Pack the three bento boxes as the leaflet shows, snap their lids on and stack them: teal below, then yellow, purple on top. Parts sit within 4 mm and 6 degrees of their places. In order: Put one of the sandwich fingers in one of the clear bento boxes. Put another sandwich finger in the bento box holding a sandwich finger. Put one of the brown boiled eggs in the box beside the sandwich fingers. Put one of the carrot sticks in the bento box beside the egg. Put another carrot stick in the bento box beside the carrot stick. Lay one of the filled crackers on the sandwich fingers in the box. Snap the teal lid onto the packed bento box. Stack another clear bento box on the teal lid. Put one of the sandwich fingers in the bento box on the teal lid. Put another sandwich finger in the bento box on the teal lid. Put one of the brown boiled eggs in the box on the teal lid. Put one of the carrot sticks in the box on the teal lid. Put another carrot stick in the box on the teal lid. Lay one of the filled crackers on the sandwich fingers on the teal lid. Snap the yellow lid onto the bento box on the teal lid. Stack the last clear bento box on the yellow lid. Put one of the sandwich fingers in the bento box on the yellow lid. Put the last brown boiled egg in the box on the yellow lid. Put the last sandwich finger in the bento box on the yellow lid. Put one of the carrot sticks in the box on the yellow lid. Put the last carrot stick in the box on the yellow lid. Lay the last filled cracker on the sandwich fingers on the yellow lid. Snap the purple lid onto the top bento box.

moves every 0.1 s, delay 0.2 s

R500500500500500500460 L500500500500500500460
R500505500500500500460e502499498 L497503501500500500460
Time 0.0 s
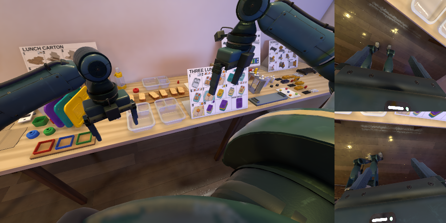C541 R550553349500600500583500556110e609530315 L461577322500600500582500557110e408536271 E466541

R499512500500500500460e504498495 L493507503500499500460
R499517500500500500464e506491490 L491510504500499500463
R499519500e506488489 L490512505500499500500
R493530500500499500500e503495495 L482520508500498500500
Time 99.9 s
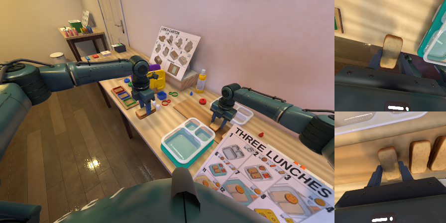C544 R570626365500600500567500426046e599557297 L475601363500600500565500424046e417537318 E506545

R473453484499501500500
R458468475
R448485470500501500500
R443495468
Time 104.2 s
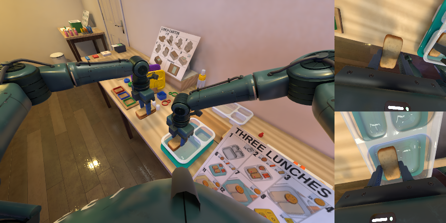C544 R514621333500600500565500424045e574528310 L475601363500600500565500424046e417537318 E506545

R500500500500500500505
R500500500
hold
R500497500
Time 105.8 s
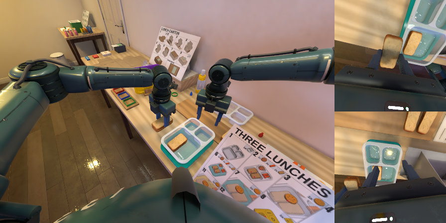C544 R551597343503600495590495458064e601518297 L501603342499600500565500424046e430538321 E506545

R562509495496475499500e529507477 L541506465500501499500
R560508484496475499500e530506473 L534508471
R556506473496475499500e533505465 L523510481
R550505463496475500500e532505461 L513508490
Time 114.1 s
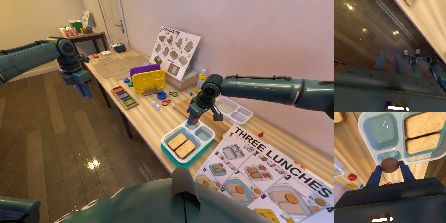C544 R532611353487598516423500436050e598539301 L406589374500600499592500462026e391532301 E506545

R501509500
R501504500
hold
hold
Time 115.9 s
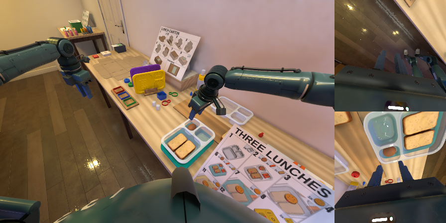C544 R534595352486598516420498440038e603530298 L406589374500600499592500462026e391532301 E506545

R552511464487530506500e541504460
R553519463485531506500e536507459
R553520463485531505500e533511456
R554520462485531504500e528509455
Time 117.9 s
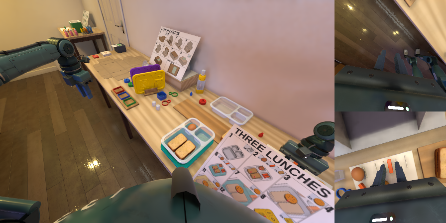C544 R611627299467591477442500582026e635541247 L406589374500600499592500462026e391532301 E506545

R500519499
R497513497
R499507498501500499484
hold
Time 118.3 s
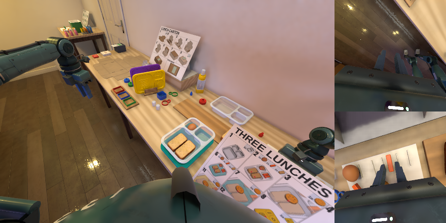C544 R613636299466591477443500582026e634543251 L406589374500600499592500462026e391532301 E506545

R500500500500500500500
L500500500
R499497500
R499485499
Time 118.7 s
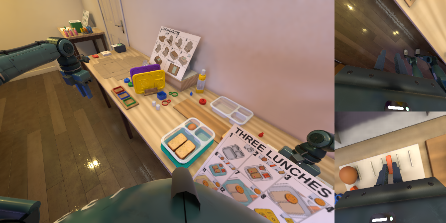C544 R613637299467592477443500582013e634543251 L406589374500600499592500462026e391532301 E506545

R499471499
R496455503
R489446508
R475452516500499501500
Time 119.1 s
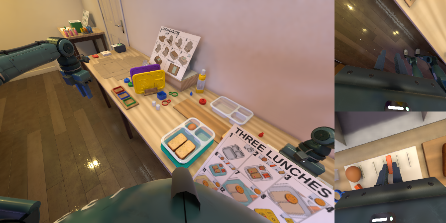C544 R612628299467592478443499582013e636540246 L406589374500600499592500462026e391532301 E506545

R462465524500498501500
R453477530500498501500e494494534
R449487532501498501500e490495541
R448491533e487496542
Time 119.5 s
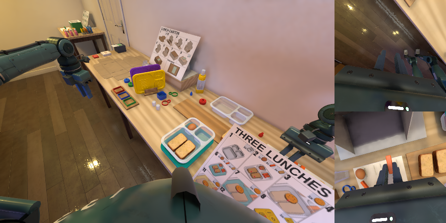C544 R600609307467592477441499581013e634537252 L406589374500600499592500462026e391532301 E506545

R447492533501499502500e483499543
R447491533502499502500e480498543
R447492531502498501500e476498542
R447491532502498501500e474498541
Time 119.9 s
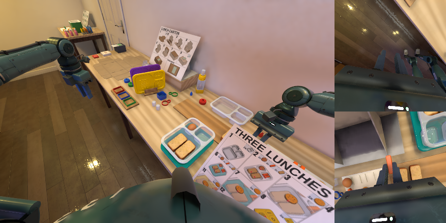C544 R577605322466591478439497580013e627536271 L406589374500600499592500462026e391532301 E506545

R449494531e469500541
R449502531501499501500e465502539
R454511528502498501500
R470519518502499501500
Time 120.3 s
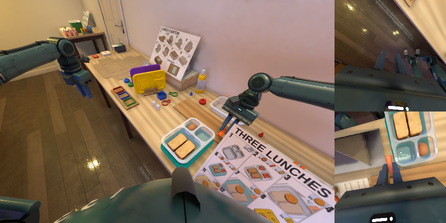C544 R554602335465591478438495578013e613536290 L406589374500600499592500462026e391532301 E506545

R487523508
R497517502
R500507500
hold
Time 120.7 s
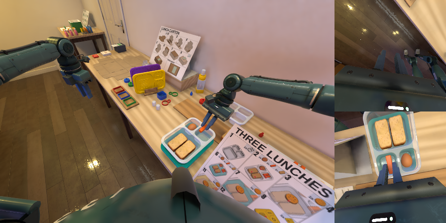C544 R542610342465591479437493577013e606540296 L406589374500600499592500462026e391532301 E506545

hold
hold
hold
hold
R500510499
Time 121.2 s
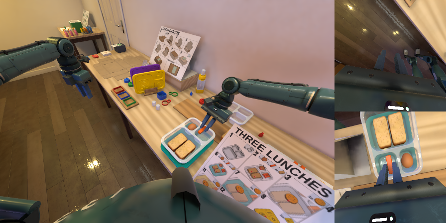C544 R542611342465591480437493577013e606541296 L406589374500600499592500462026e391532301 E506545

R500521499
R499525499
R499524500e495509502
R500518499
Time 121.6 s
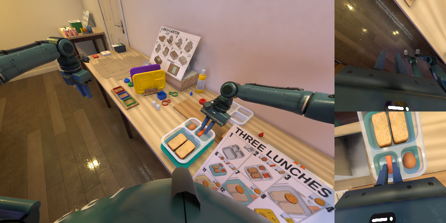C544 R542618342465591479437493577013e605545296 L406589374500600499592500462026e391532301 E506545

R500512500
R500507500
R500504500
hold
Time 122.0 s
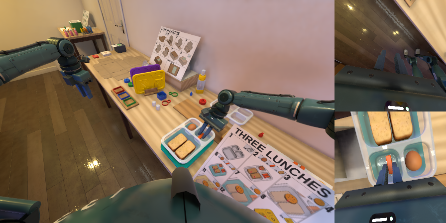C544 R542625342465591480437493577013e603547297 L406589374500600499592500462026e391532301 E506545

hold
hold
R500500500500500500514
R500500500500500500505
hold
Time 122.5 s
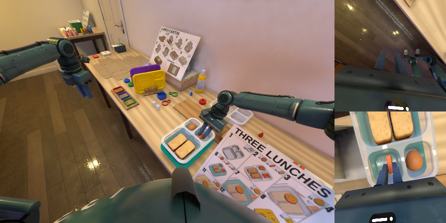C544 R542625342465591480437493577015e603548297 L406589374500600499592500462026e391532301 E506545

hold
hold
hold
hold
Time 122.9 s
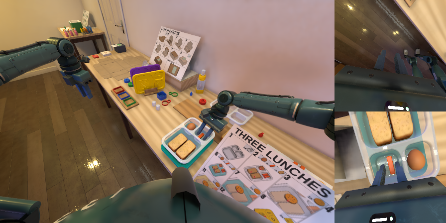C544 R542625342465591480437493577027e603548297 L406589374500600499592500462026e391532301 E506545

hold
hold
hold
R500497500
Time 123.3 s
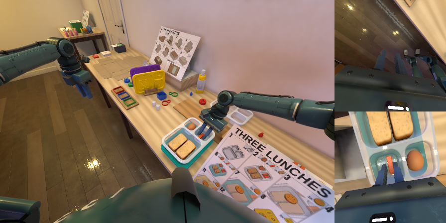C544 R542625342465591480437493577018e603548297 L406589374500600499592500462026e391532301 E506545

R499492500
R499480500
R500467499
R511461494500499499500e514478492
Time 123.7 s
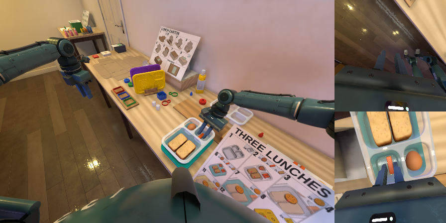C544 R542621341465591480437493577018e604546296 L406589374500600499592500462026e391532301 E506545

R529465484501497499500e527477479
R545477475502495498508e535483469
R554493470502494497500e535490463
R557504467501494497500
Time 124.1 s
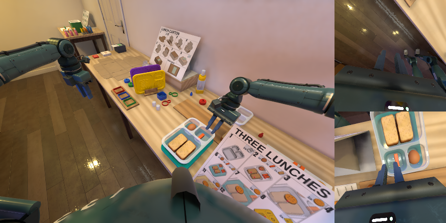C544 R553606335467593481434492574019e615537288 L406589374500600499592500462026e391532301 E506545

R558507467502494497500
R558509466502494497500
R558508467501494497500
R557507467501494496500e519497455
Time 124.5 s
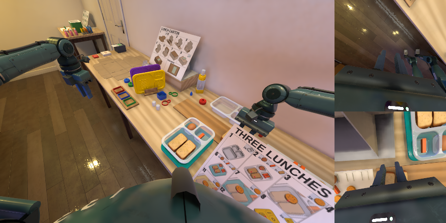C544 R579609321473594481427493568026e629536268 L406589374500600499592500462026e391532301 E506545

R556507466501494496500
R556507466502494497500
R556508467501494497500
R557508468501494496500
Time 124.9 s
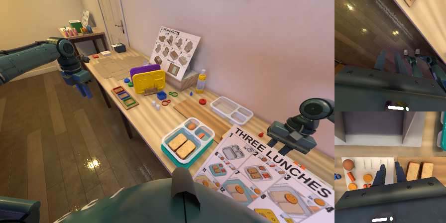C544 R604612306479596482421495561026e635536247 L406589374500600499592500462026e391532301 E506545

R557508467501494496500
R556510467501494496500
R554513468501494497500
R544518475501495497500
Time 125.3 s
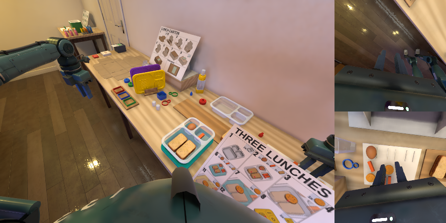C544 R629616291486597482416498553026e637537231 L406589374500600499592500462026e391532301 E506545

R525523486
R511520495500499499500
R504511500
hold
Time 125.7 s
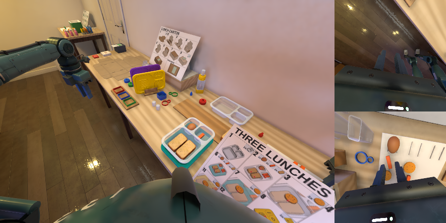C544 R642624284489598482413499549026e636537228 L406589374500600499592500462026e391532301 E506545

hold
hold
R503511502
R507522503
R504525501
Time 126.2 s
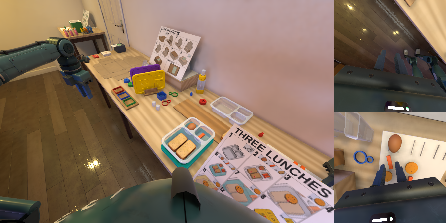C544 R642626284489598482413500549026e636538229 L406589374500600499592500462026e391532301 E506545

R499522498
R498514498
R499506499501500500484
R500502500
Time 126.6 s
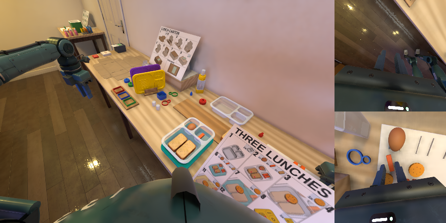C544 R643636284489598482413500549026e636539234 L406589374500600499592500462026e391532301 E506545

hold
hold
R500498500
R500485500500500499496
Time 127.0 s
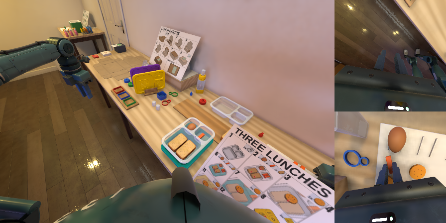C544 R643637284489598483413499549013e637539234 L406589374500600499592500462026e391532301 E506545

R499468500
R497452501500500500500
R493443505499501501500
R482448519499503501500
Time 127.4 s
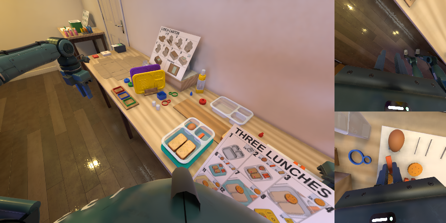C544 R643627284490598483413500549013e636537227 L406589374500600499592500462026e391532301 E506545

R470459533499504500500
R461475544499505500500
R456488549500505500500e500497546 Le501500500
R455496549500506500500e497495549 Le501500500
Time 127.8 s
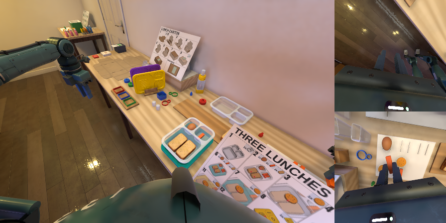C544 R634606294489598483416500554013e637537233 L406589374500600499592500462026e391532301 E506545

R454497548501506500500e494496551
R452496543501506501500e489497547
R447495539501506501500e487496544
R443495532500506500500e485497541
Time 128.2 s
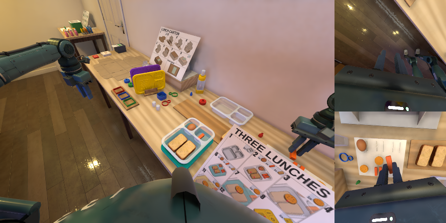C544 R613605315488598484420500561013e634535255 L406590374500600499592500462026e391533301 E506545

R440495527500506500500e483496539
R438495522500506500500
R436494518501506501500
R434495514500506501500
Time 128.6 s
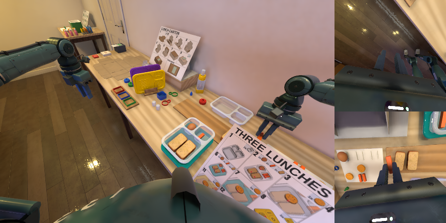C544 R588602329487598485426500568013e626533273 L406589374500600499592500462026e391533301 E506545

R434497511500506500500e472497536
R436505510500506500500e469498535
R442513509500506501500e469503531
R463521505e479511520
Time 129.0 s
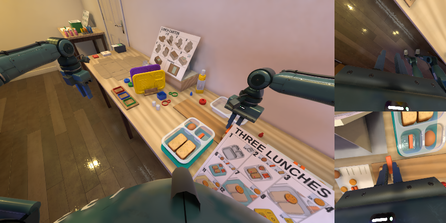C544 R559601335485598486433500574013e614533289 L406589374500600499592500462026e391533301 E506545

R483524502e489511510
R496517501501501500500e496508503 Le500500500
R500507501
R500502501
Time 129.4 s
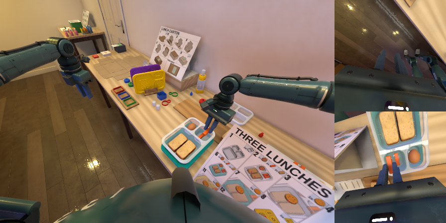C544 R545609337484598487436500577013e607536295 L406589374500600499592500462026e391532301 E506545

hold
hold
hold
hold
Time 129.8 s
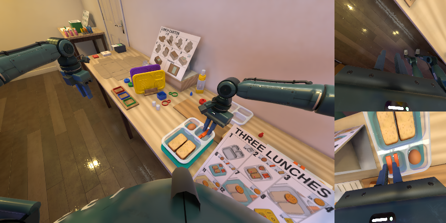C544 R545610337484598488437500577013e607537295 L406589374500600499592500462026e391533301 E506545

R502508503500498500500
R503516506500496501500
R502522505
R501522502500499500500
R501518501
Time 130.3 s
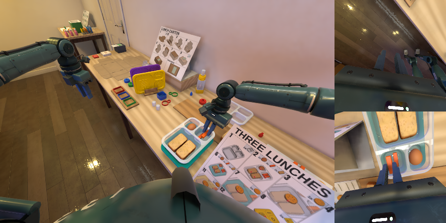C544 R545616339484598487434499575013e606541296 L406589374500600499592500462026e391533301 E506545

R500512501
R500507500
R500504500
hold
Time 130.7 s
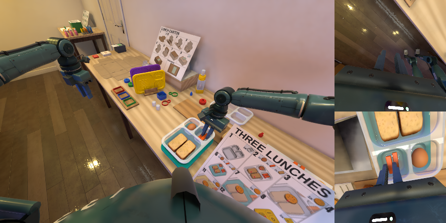C544 R546622339484598487434500575013e605544296 L406589374500600499592500462026e391533301 E506545

hold
R500500500
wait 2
R499500500
R498500500
hold
R499500500500501500514
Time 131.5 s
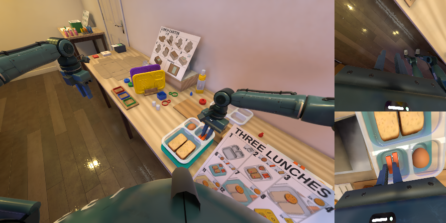C544 R545623339484598487434500575013e604544297 L406589374500600499592500462026e391533301 E506545

R500500500500501500505
hold
hold
R500499500
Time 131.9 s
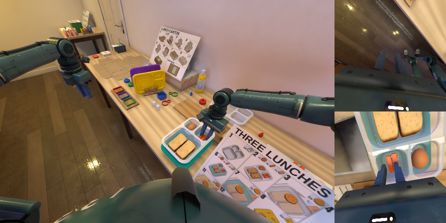C544 R545623339484598487434500576018e604544297 L406589374500600499592500462026e391533301 E506545

R500495500
R500487500
R499474500e502484500
R501462499e504478499
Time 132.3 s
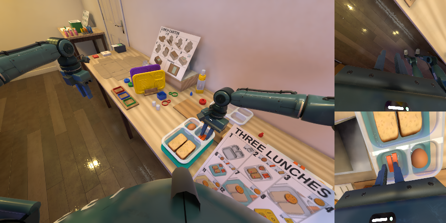C544 R545620339484598487434500575018e605543296 L406589374500600499592500462026e391533301 E506545

R511454495500500499500e514476490 Le500502500
R525453490500501499540e523479481
R542470484501502498500e531484470
R554492478501503498500e535494463 Le500499498
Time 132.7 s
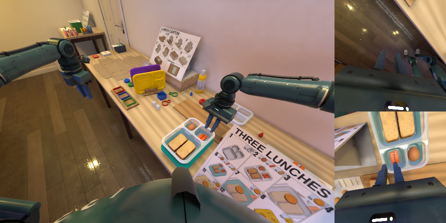C544 R550602337485598488435500576020e611534292 L406590374500600499592500462026e391533301 E506545

R558505476501503497500e535503457
R559509476501503497500e530503457
R558513475501503497500e526504455
R558513475501503497500
